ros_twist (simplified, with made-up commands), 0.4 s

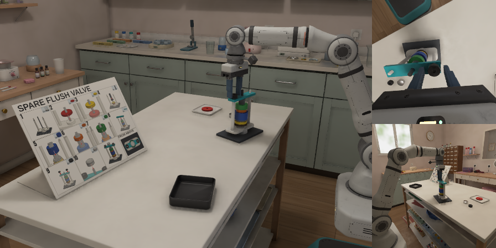R 597 40 190, -1 0 -100, 40 92 0, 45. Base. Camera 261 1426 597, 34 -87 -35, -93 -36 0

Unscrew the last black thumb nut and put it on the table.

twist: {linear: {x: 0.001, y: 0.000, z: -0.001}, angular: {x: 0.00, y: 0.00, z: 0.00}}
gripper: {position: 0.041}
cmd_vel: {linear: {x: 0.000, y: 0.000}, angular: {z: 0.000}}
